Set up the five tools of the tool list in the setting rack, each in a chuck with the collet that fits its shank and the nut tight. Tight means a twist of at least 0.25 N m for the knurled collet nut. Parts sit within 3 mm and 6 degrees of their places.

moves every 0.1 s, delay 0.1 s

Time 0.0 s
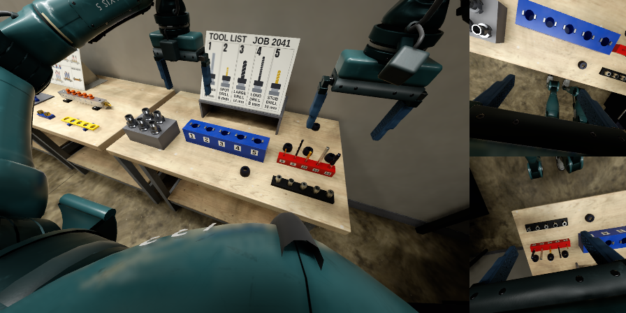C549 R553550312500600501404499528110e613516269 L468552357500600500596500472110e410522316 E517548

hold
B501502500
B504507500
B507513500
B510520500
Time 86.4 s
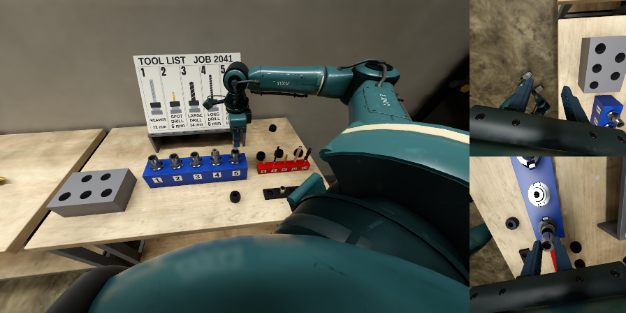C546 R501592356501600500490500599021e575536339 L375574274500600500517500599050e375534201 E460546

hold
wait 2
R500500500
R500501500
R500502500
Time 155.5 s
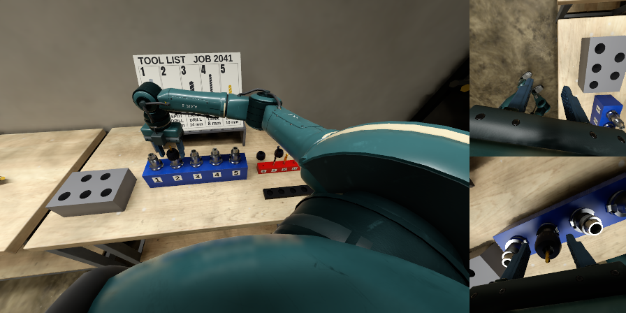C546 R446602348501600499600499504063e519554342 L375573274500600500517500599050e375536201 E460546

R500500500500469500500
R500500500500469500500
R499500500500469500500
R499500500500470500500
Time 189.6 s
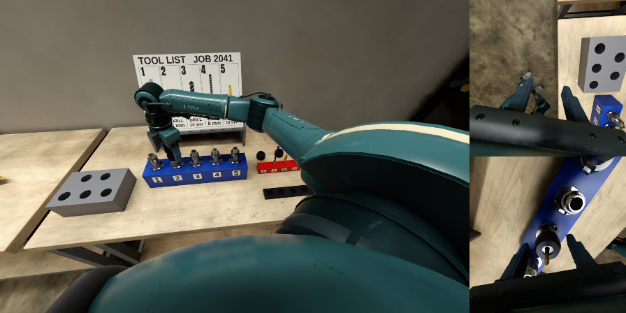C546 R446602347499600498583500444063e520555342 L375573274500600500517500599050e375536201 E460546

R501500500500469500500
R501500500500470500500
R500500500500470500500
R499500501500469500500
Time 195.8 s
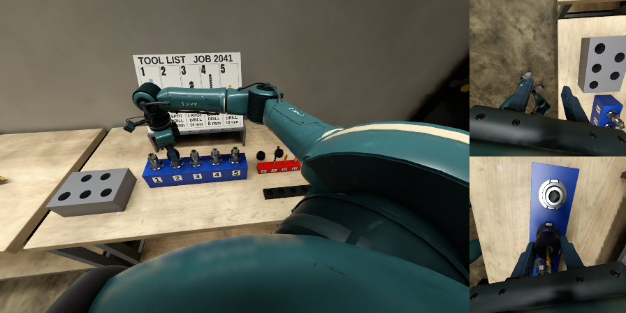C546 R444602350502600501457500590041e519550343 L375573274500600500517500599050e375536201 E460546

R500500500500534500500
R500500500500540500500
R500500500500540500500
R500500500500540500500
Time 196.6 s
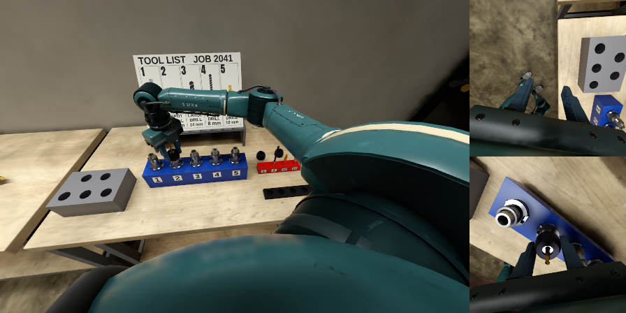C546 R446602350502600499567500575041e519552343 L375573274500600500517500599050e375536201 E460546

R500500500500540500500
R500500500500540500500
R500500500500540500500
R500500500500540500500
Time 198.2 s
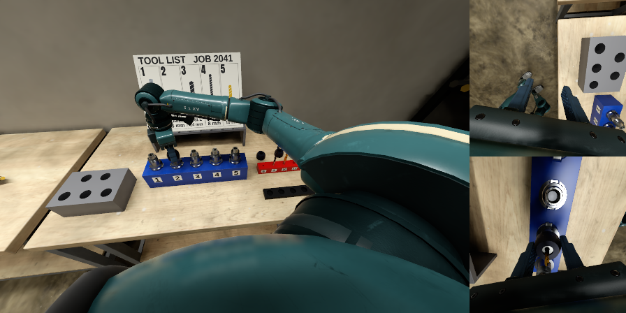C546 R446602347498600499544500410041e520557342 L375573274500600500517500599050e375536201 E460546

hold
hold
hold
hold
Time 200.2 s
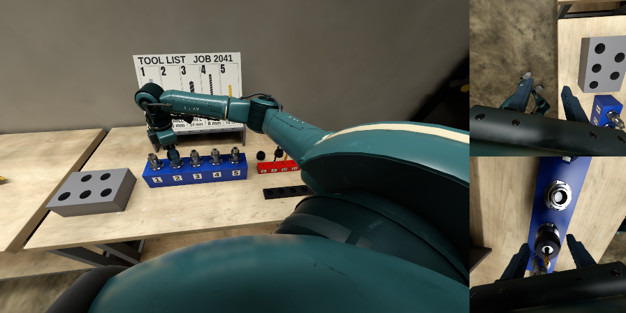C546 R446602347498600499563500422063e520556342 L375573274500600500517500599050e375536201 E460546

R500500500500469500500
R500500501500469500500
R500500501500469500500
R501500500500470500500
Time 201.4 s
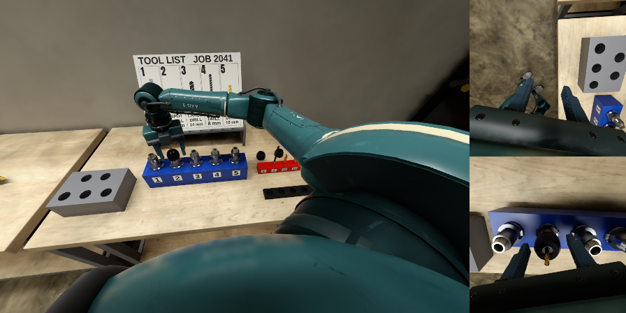C546 R446602349501600498588500548063e519553343 L375573274500600500517500599050e375536201 E460546

R500500500500469500500
R501500500500469500500
R500500500500470500500
R500499500500469500500
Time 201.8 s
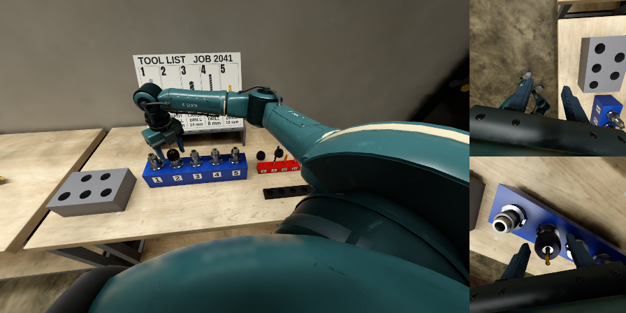C546 R446602350502600499561500579063e519552343 L375573274500600500517500599050e375536201 E460546

R500499500500469500500
R500500500500469500500
R500501501500469500500
R500500500500469500500
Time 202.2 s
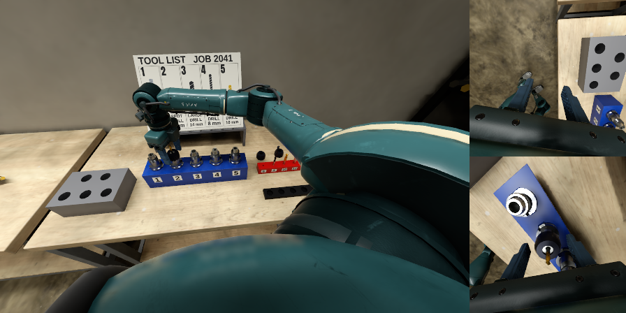C546 R445602350502600500514500599063e519551343 L375573274500600500517500599050e375536201 E460546

R500500500500470500500
R500500500499470500500
R500500501499469500500
R499500500500474500500
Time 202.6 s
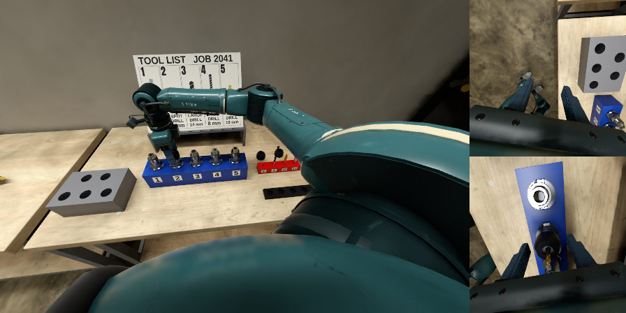C546 R444602350502600500468500595063e519550343 L375573274500600500517500599050e375536201 E460546

R500500500500485500500
hold
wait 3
R500500499
hold
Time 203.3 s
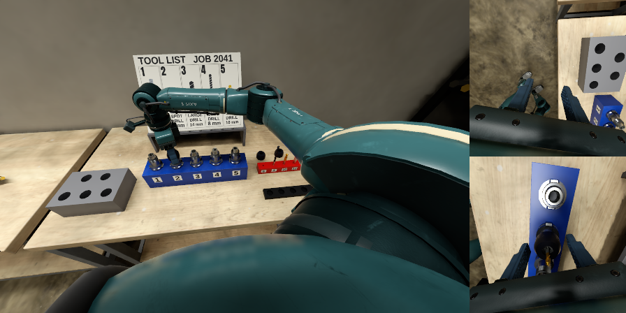C546 R444602350502600501456500590063e519550343 L375573274500600500517500599050e375536201 E460546

R500500500
hold
hold
R500500500500500500496
hold
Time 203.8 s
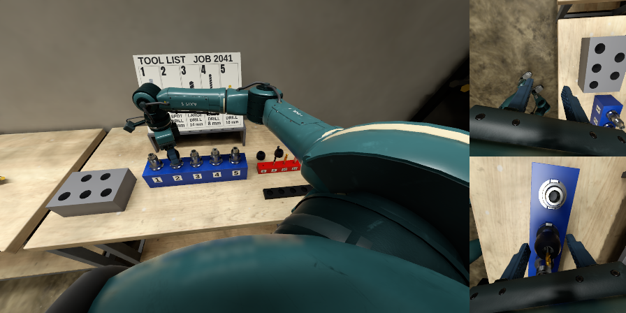C546 R444602350502600501456500590059e519550343 L375573274500600500517500599050e375536201 E460546

R500500500500500500496
hold
R500500500500500500496
hold
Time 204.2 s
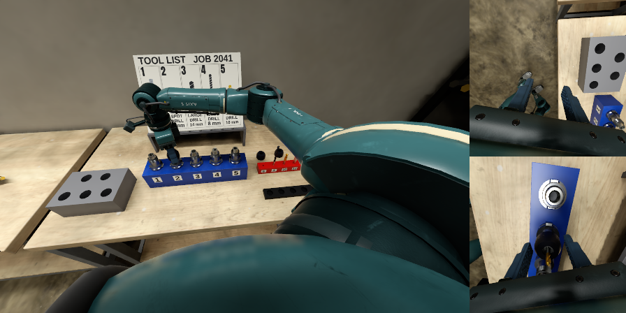C546 R444602350502600501456500590051e519550343 L375573274500600500517500599050e375536201 E460546

R500500500500500500496
hold
R500500500500500500496
hold
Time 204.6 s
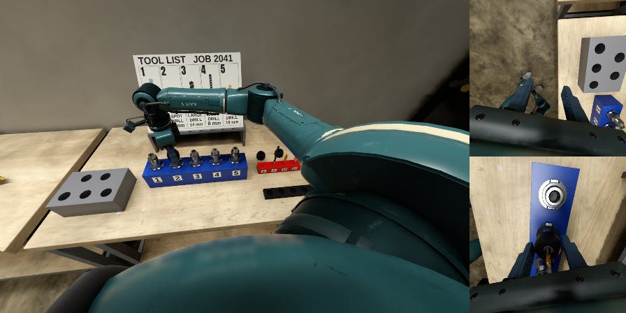C546 R444602350502600501456500590043e519550343 L375573274500600500517500599050e375536201 E460546

R500500500500500500496
hold
R500500500500500500496
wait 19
R500500500500506500500
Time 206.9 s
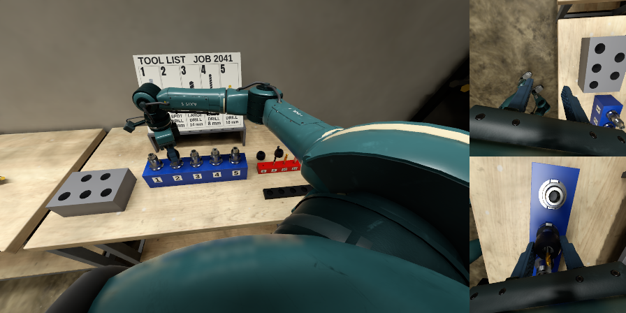C546 R444602350502600501456500590041e519550343 L375573274500600500517500599050e375536201 E460546

R500500500500522500500
R500500500500535500500
R500500500500539500500
R500500500500540500500
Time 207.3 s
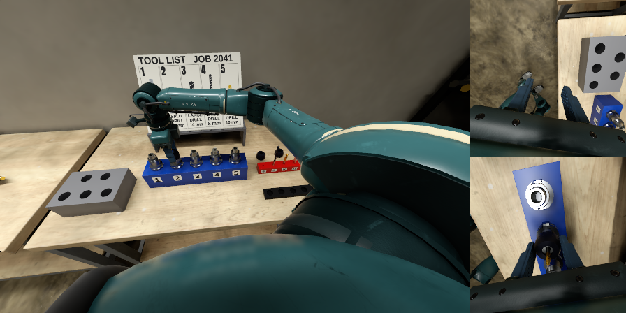C546 R445602350502600500498500600041e519551343 L375573274500600500517500599050e375536201 E460546

R500500500500540500500
R500500500500540500500
R500500500500540500500
R500500500500540500500
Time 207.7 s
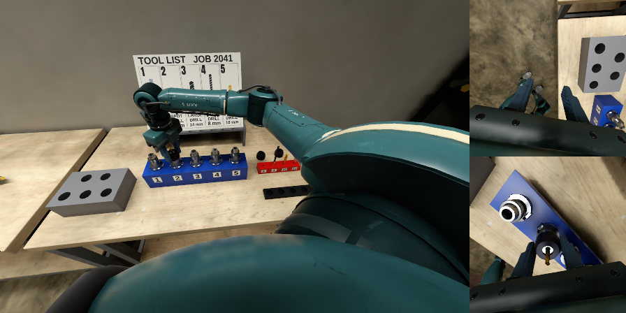C546 R446602350502600498555500584041e519552343 L375573274500600500517500599050e375536201 E460546

R500500500500540500500
R500500500500540500500
R500500500500540500500
R500500500500540500500
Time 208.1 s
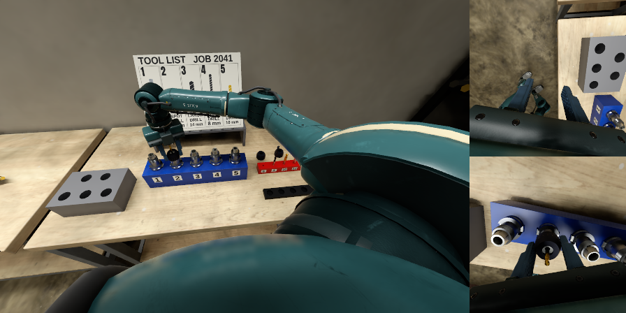C546 R446602349501600498589500545041e520553343 L375573274500600500517500599050e375536201 E460546

R500500500500540500500
R500500500500540500500
R500500500500540500500
R500500500500541500500
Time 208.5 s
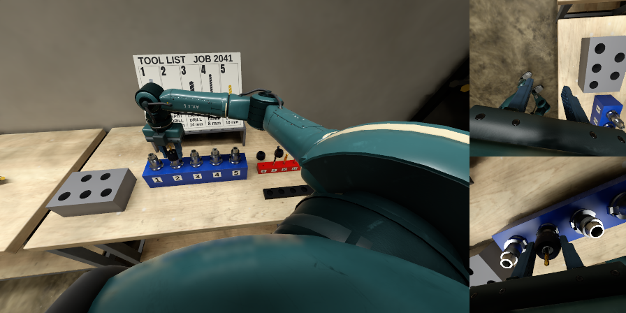C546 R446602348499600498598500480041e520554342 L375573274500600500517500599050e375536201 E460546

R500500500500540499500
R500500500500540499500
R500500500500540500500
R500500500500540500500
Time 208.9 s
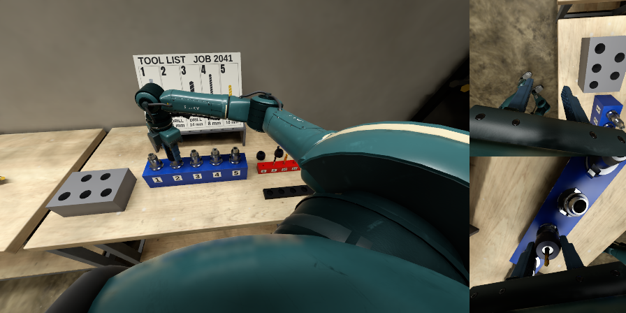C546 R446602347499600499574500433041e520556342 L375573274500600500517500599050e375536201 E460546

R500500500500534500500
R500500500500519500500
hold
hold
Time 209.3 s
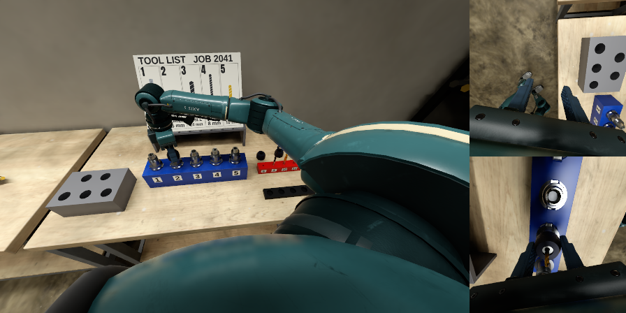C546 R446602347498600499544500410041e520557342 L375573274500600500517500599050e375536201 E460546

R500500500500500500522
hold
hold
hold
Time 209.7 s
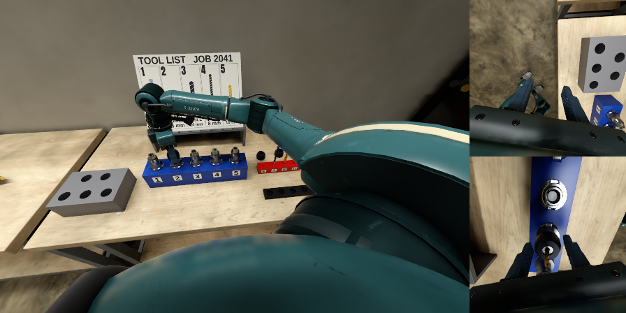C546 R446602347498600499543500410062e520557342 L375573274500600500517500599050e375536201 E460546

hold
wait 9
R500500500500489500487
R500500500500477500500
R500500500500465500500
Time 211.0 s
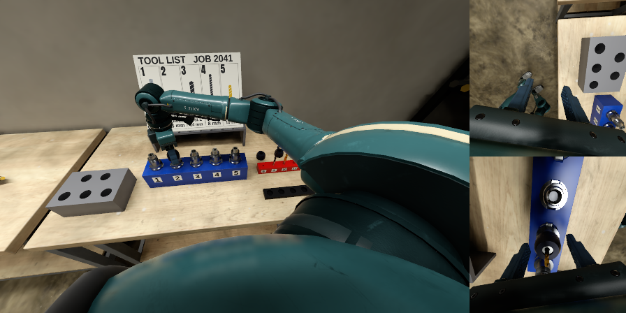C546 R446602347498600499554500416055e520556342 L375573274500600500517500599050e375536201 E460546

R500500500501456500500
R500500500501451500500
R500500500501450500500
R500500500501449500500
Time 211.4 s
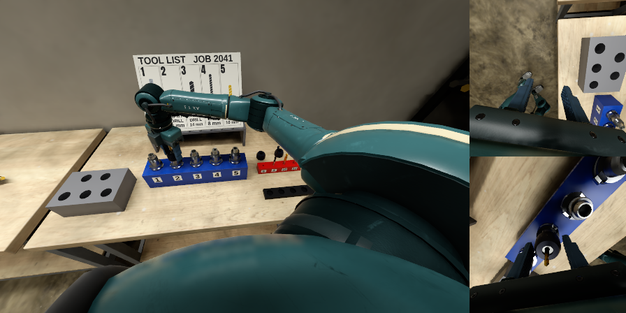C546 R446602348499600499594501466050e520554342 L375573274500600500517500599050e375536201 E460546

R500500500500449500500
R500500500500450500500
R500500500501449501500
R500500500501449501500
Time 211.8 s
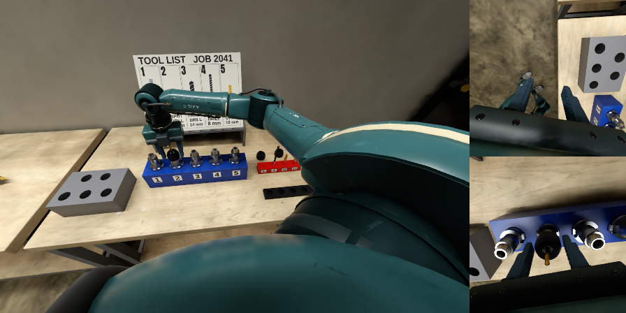C546 R446603349500600499592501540050e520553343 L375573274500600500517500599050e375536201 E460546

R500500500501450500500
R500500501501450500500
R500499500500449500500
R500499500500449500500
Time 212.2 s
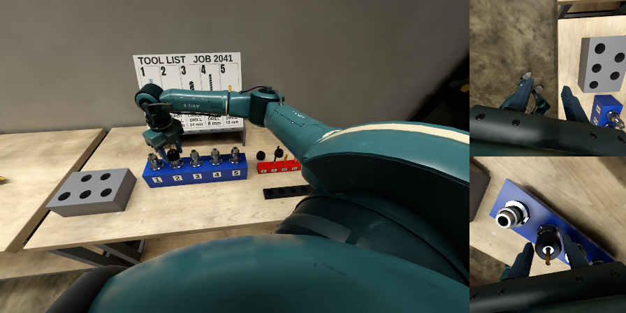C546 R445602350499600500540500592050e520551343 L375574274500600500517500599050e375536201 E460546

R499500500501449500500
R500501500501450500500
R500500500501452500500
R500499500500460500500
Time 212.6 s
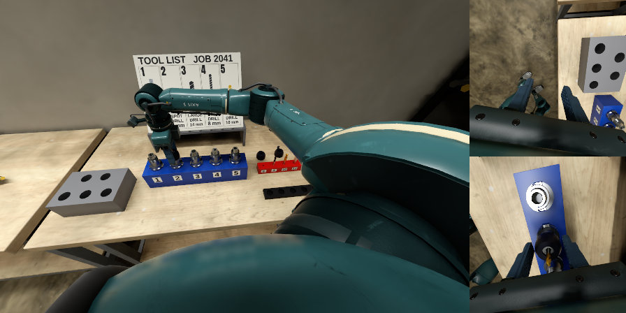C546 R444602350499600500475499597050e520550343 L375573274500600500517500599050e375536201 E460546

R500499500500471500500
R500500500500484500500
hold
hold
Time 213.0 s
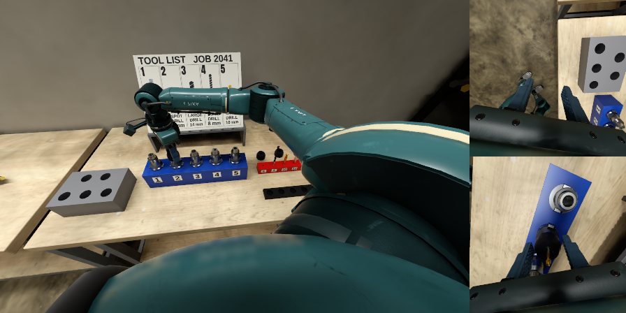C546 R443602349499600500435499576050e520549343 L375573274500600500517500599050e375536201 E460546

R501500500500500500495
R502500500
R502500500500500500496
hold
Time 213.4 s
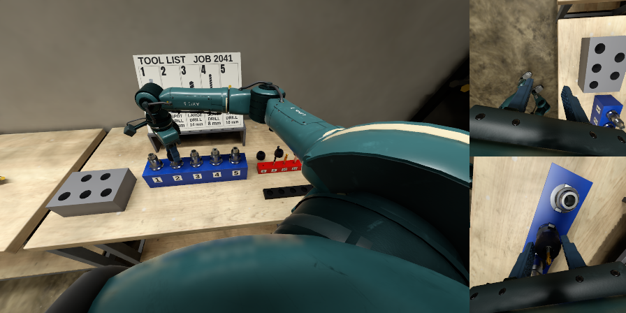C546 R444602349499600501435499576042e521549344 L375573274500600500517500599050e375536201 E460546

R500500500500500500496
hold
R500500500500500500496
hold
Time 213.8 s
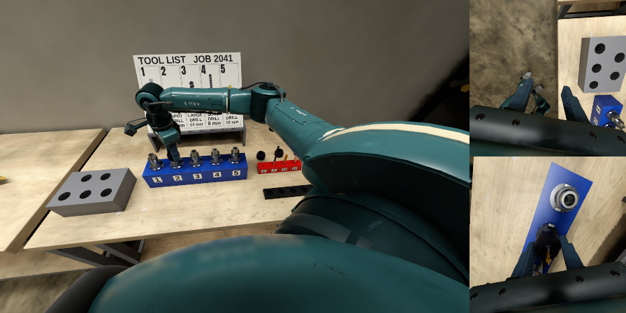C546 R444602349499600500435499576041e521550344 L375573274500600500517500599050e375536201 E460546

hold
R500500500500511500500
R500501500500522500500
R501500500500527500500
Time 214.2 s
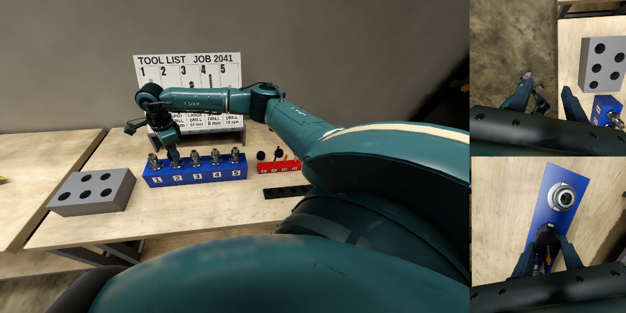C546 R444602350499600501443499582041e521550344 L375573274500600500517500599050e375536201 E460546

R501500500500527500500
R501500500499527500500
R500500500499527500500
R500500500500527500500
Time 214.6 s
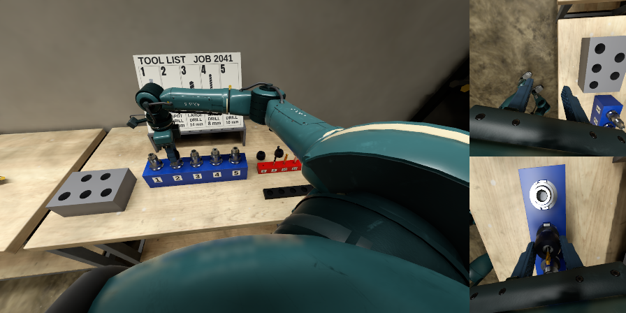C546 R445602350499600500485500599041e521550343 L375573274500600500517500599050e375536201 E460546

R500500500500527500500
R500500500499526500500
R500500500499526500500
R500500500499526500500
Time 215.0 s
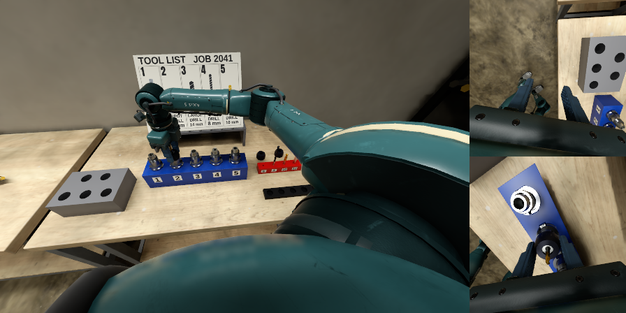C546 R445602350499600500520500598041e521551343 L375573274500600500517500599050e375536201 E460546

R500500500500526500500
R500500500500520500500
R500500500500493500500
hold
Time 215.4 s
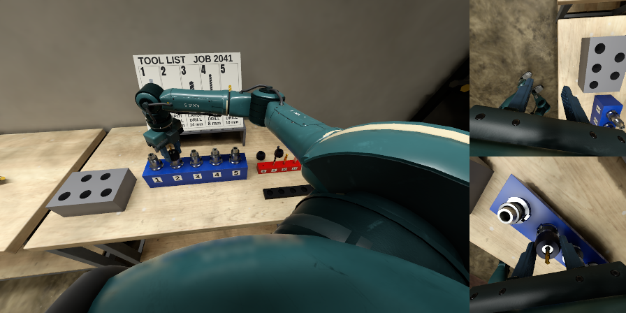C546 R446602350499600500542500591040e521552343 L375573274500600500517500599050e375536201 E460546

hold
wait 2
R500500500500500500490
hold
hold
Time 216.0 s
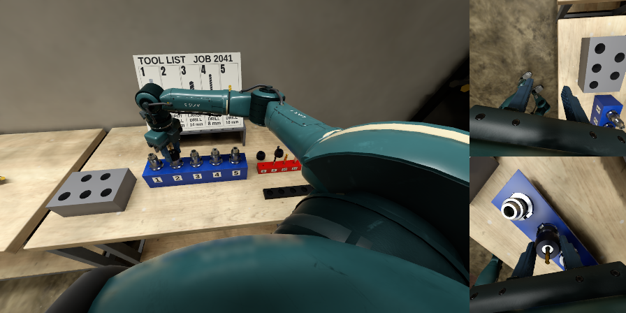C546 R445602350499600500538500593040e521551343 L375573274500600500517500599050e375536201 E460546

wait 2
R500500500499501500500
R500500500499503500500
R500500500500504500500
R500500500500503500500
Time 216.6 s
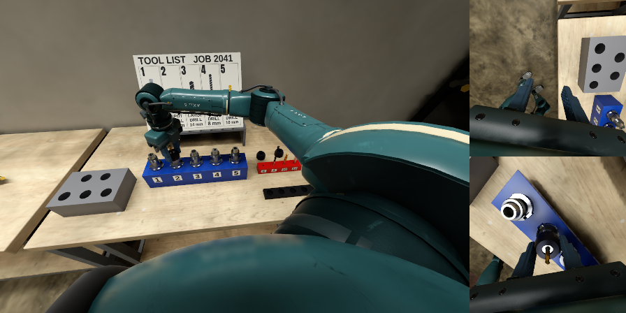C546 R445602350499600500540500592040e521552343 L375574274500600500517500599050e375536201 E460546

hold
hold
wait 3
R501500500500502500500
R501500500500504500500
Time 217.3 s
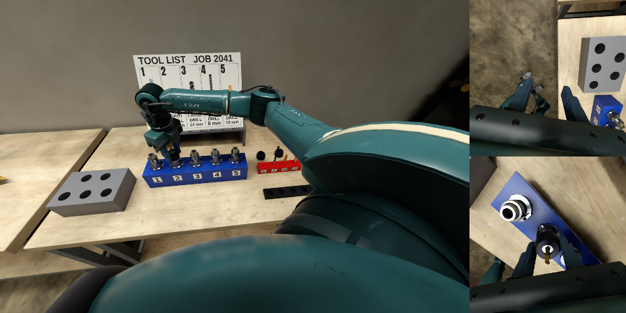C546 R445602350499600500542500591040e521552343 L375573274500600500517500599050e375536201 E460546

R500500500499504500500
R500500500499503500500
R500500500500502500500
hold
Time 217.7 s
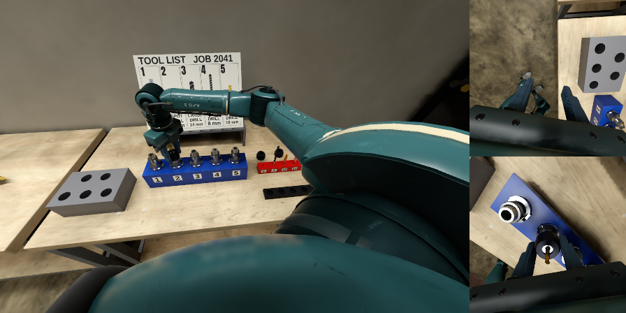C546 R446602350499600500546500589040e521552343 L375573274500600500517500599050e375536201 E460546

hold
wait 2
R501500501499502500500
R501500501499503500500
R501500500500504500500
